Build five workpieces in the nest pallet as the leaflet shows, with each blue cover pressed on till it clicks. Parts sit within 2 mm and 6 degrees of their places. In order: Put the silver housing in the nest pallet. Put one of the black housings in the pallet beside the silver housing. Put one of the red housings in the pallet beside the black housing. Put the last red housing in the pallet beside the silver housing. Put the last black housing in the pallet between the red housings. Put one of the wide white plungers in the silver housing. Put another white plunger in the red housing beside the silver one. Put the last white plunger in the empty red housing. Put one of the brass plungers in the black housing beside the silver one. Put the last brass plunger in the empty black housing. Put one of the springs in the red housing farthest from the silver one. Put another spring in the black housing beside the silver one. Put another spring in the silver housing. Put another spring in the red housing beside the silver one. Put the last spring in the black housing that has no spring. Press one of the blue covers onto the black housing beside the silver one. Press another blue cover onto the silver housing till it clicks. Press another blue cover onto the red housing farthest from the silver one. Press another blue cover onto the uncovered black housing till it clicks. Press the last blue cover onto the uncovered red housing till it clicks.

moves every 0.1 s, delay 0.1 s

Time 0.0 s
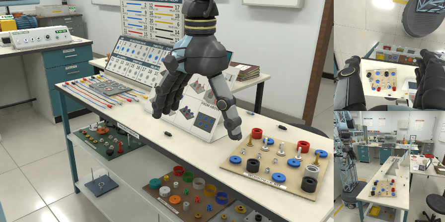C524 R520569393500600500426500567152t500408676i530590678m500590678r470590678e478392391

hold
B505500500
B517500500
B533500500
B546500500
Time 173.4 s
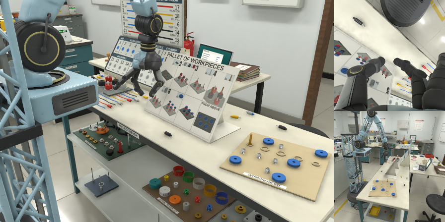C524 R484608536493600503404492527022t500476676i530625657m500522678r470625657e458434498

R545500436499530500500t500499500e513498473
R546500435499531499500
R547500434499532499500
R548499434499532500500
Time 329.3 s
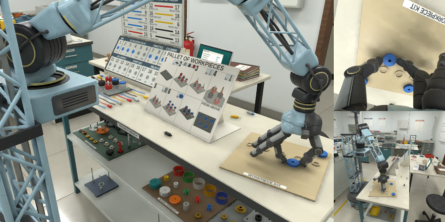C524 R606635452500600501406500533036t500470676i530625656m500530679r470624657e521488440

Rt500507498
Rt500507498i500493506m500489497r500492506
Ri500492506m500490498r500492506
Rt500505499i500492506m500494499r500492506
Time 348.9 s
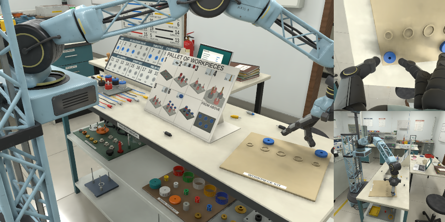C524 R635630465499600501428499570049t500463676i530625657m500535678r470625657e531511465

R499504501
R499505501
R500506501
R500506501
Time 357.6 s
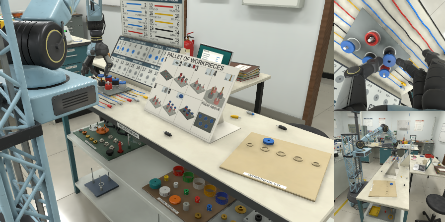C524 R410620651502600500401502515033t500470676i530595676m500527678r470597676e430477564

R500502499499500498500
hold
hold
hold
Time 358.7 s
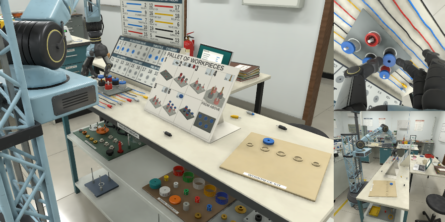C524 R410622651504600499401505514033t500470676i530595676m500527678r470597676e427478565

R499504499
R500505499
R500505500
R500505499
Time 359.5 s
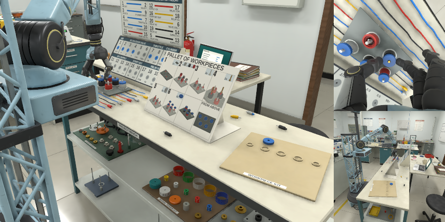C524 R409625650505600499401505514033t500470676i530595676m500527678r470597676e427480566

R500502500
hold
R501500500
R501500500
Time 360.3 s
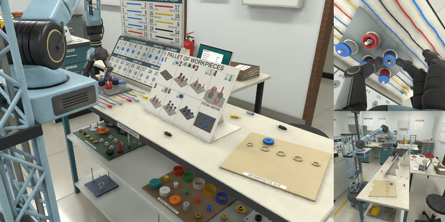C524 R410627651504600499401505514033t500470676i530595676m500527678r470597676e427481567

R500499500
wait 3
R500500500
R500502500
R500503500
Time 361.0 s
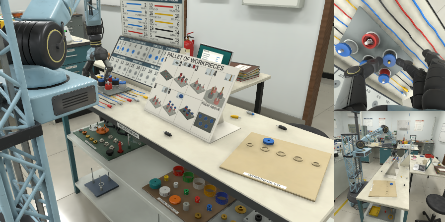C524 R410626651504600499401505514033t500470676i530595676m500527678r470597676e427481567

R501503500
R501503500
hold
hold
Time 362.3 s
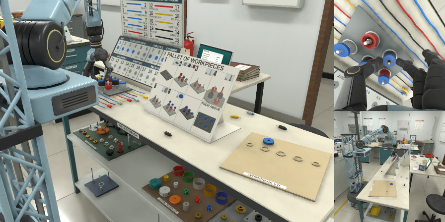C524 R410628651504600499401505514033t500471676i530595676m500527678r470597676e427482567

Rt500499500m500501500
hold
Rt500499500m500501500
Rt500499500m500501500
Rt500496500i500502499m500503500r500502499
Rt500493500i500511495m500507500r500510494
Rt500493500i500516491m500505500r500516490
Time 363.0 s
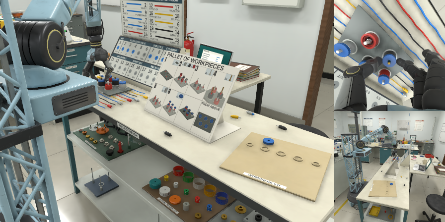C524 R410628651505600499401505514038t500468676i530595676m500530678r470597676e427482567

Rt500496500i500521488r500516490
Ri500519487r500516489
Ri500514490r500512491
Ri500508494r500510492
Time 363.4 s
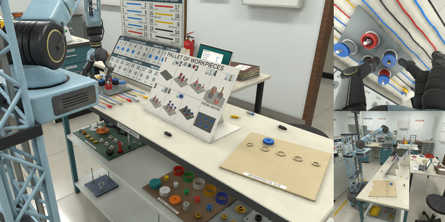C524 R410628651504600499401505514049t500462676i530613666m500535678r470612667e427482567

hold
hold
R500497500i500501499
R500494500
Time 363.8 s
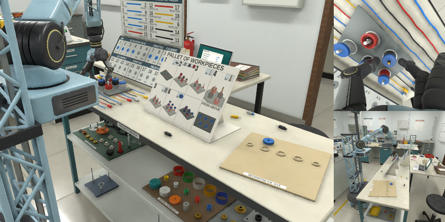C524 R410628651504600499401505514049t500462676i530623658m500535678r470624658e427482567

R500487500i500502498
R501480499
R501473498
R503470494i500503497
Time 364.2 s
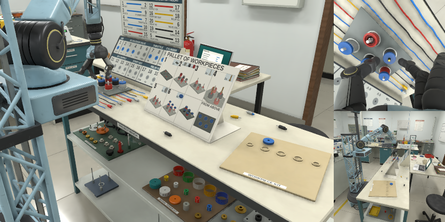C524 R409624651505600499401505514049t500462676i530623659m500535678r470624657e427479565

R510470482
R519474469
R529483457
R536493449500501501500
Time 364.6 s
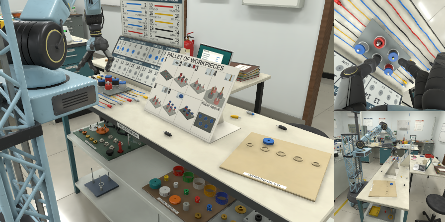C524 R414611644505600500401505514049t500462676i530623659m500535678r470624657e430468557

R540499442500502501500
R543499438499503500500
R546498433499503500500
R548498430499503501500
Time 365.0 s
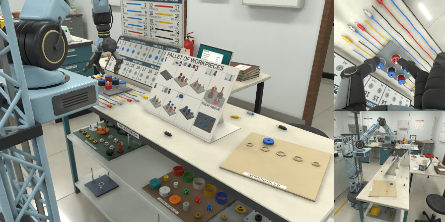C524 R430609621504600500401504517049t500462676i530623659m500535678r470624657e438454543

R549498429499503501500
R548499430499503500500
R548499432499504500500
R551498434499504501500
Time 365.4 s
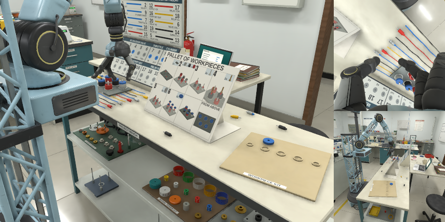C524 R450608591503600500402503521049t500462676i530623659m500535678r470624657e447444526

R552498437499504501500
R551498439499504500500e517489464
R551499439499504500500e508489471
R553499438499504500500e502491477
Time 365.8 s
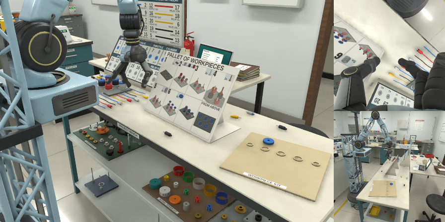C524 R468608568502600500403502525049t500462676i530623659m500535678r470624657e456438509

R554500443499504500500e506494480
R552499450500504500500e514498478
R549499452499504500500e520500474
R548499451499504500500e521501472
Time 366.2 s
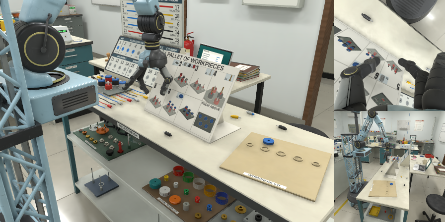C524 R493607541501600500405501531049t500462676i530623659m500535678r470624657e460435499

R547500451500504500500
R547500451500504499500
R548501450499504499500
R550501448499503500500
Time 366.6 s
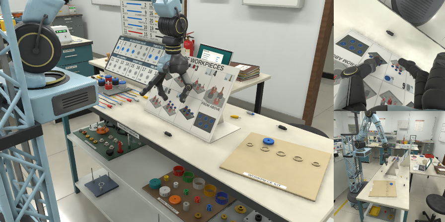C524 R512607520501600500407501537049t500462676i530623659m500535678r470624657e470436485

R552502446500503500500
R554502442500504500500
R557501440500504500500
R560499440500504500500e524514467
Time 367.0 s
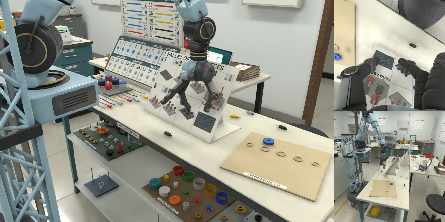C524 R531608501500600500408500540049t500462676i530623659m500535678r470624657e480440471

R563498440500504499500
R566498446499504499500
R569499453499503500500
R570502473500503500500
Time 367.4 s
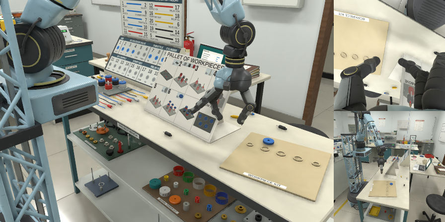C524 R560607473500600500411500546049t500462676i530623659m500535678r470624657e491447456

R567505501500503499500
R558506529
R545506550499502499500
R532511553
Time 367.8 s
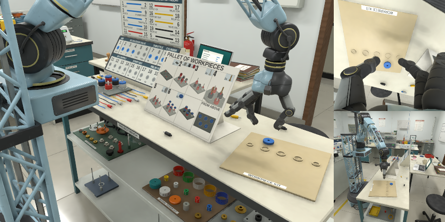C524 R585608468499600501413499549049t500462676i530622659m500535678r470624657e505461454

R520521543
R512530527
R505533512
R501531504501500499500e511517506
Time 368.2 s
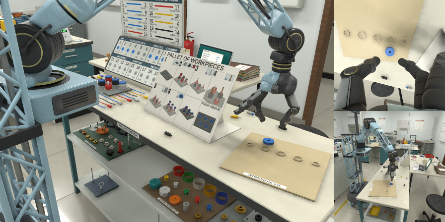C524 R597615486498600500414499550049t500462676i530622659m500535678r470624657e514472464

R498526500
R498520500
R498513500
R498507500
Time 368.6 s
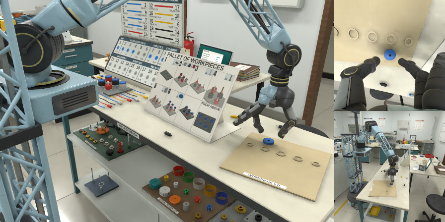C524 R598628488499600501414499551049t500462676i530622659m500535678r470624657e518479466

hold
hold
hold
R500500500
R500501500
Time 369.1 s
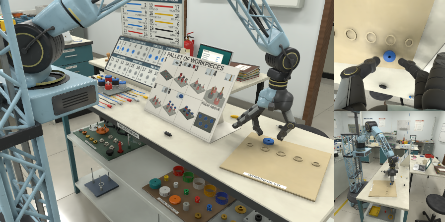C524 R598630488499600501414499550049t500462676i530622659m500535678r470624657e518480466

R499502499
R498503499
R498504499
R499505499
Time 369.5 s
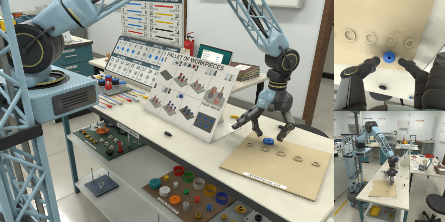C524 R597631487499600501414499550049t500462676i530622659m500535678r470624657e518480466

R499506499
R499506499
R499505499
R500505499
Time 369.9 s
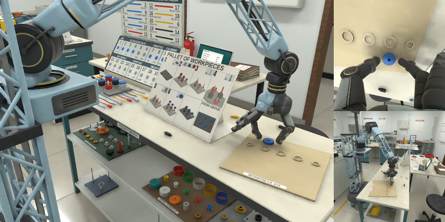C524 R597633487499600501414499550049t500462676i530622659m500535678r470624657e519481465

R500505499
R499504499
R499503500
hold
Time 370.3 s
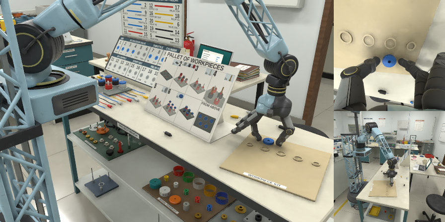C524 R597635487499600501414499550049t500462676i530622659m500535678r470624657e520482465

hold
R500501501
R501500502t500502500i500502498m500498500
Rt500506500m500495500
Rt500509500m500491500
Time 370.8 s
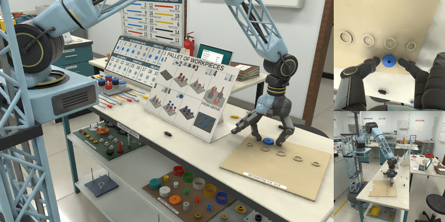C524 R597635487500600500414499551048t500463676i530622659m500535678r470624657e520482466

Rt500512500m500489500
Rt500502500m500498500
Rt500504499i500502498m500495498r500498502
Rt500505498i500497502m500491497r500493506
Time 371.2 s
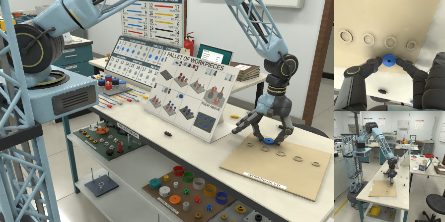C524 R597635487500600501414499551035t500469677i530621660m500528679r470624657e520482466

Ri500493506
Rt500507498i500492506m500491498r500492506
Ri500494504r500492506
Ri500495503r500492506
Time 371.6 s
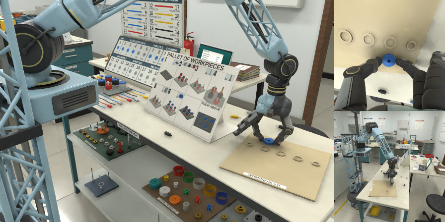C524 R597635487500600501414499550034t500469676i530615665m500527678r470618662e520482466

Ri500494504r500492505
R500498500i500492505r500492505
R500494499r500492505
R500487499r500492505
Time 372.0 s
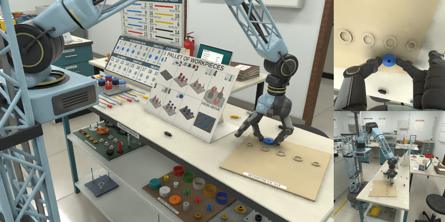C524 R597635487499600501414499550034t500469676i530607671m500527678r470607670e520482466

R500481499
R500474500i500498501
R500469500
R500462498
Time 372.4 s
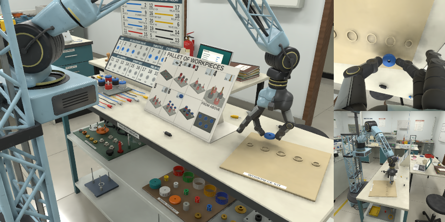C524 R597628487500600501414499550034t500469676i530602673m500527678r470600674e517478465

R497459492i500498501
R490464479500499500500
R480474464
R469485450500498501500
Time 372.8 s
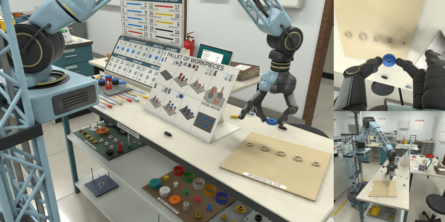C524 R595612483500600501413500550034t500469676i530600674m500527678r470600675e510467461

R460492448500497501500
R445497469500496500500e471470486
R433499499500496500500
R430500527499496501500
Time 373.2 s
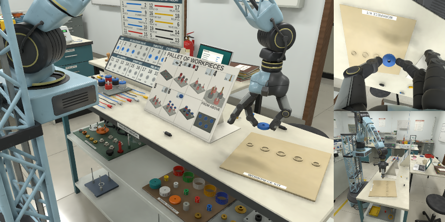C524 R579608464500600501411500546034t500469676i530600675m500527678r470600675e499455451

R434501542499496501500
R438501551500496501500
R440499556500495501500
R443497558500495501500
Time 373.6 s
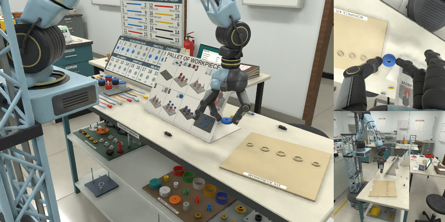C524 R551608480501600500409500541034t500469676i530600675m500527678r470600675e487444460

R446498558500495501500
R446499556500495501500
R446500555500495501500
R448501554500495501500
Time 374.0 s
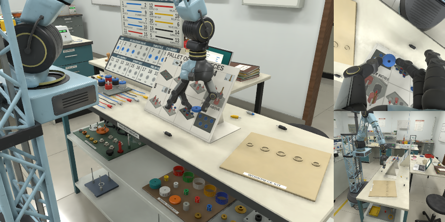C524 R528608503501600500406501535034t500469676i530600674m500527678r470600675e477438474

R450502554500495501500
R451501554500495500500e485498525
R451499554501495500500e484499525
R451498553501495501500
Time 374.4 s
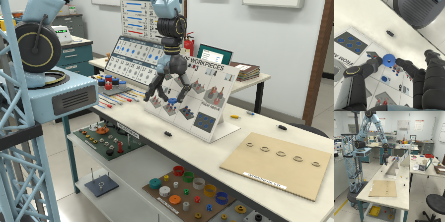C524 R509608523500600499404501529034t500469676i530600674m500527678r470600675e469436487

R451498552501494501500
R452500552500495500500
R454500553500495500500
R454501555500495501500
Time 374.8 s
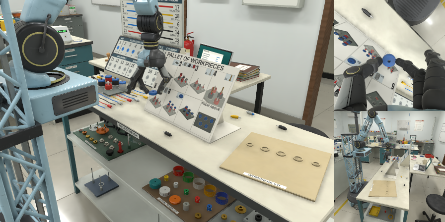C524 R488608545501600500402501521034t500469676i530600674m500527678r470600675e461436500

R453500556501495501500
R451499559501496500500
R451500563501496500500
R452502566500495500500
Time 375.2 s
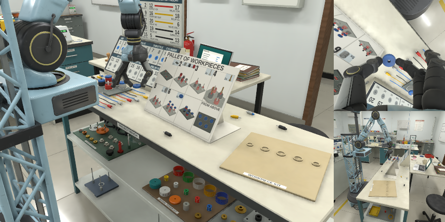C524 R466608572501600500401501514034t500469676i530600675m500527678r470600675e453439514

R455503564500495501500e481518539
R457503562501496500500e481519537
R459502561501497500500e483520535
R462502559501497500500e484521534
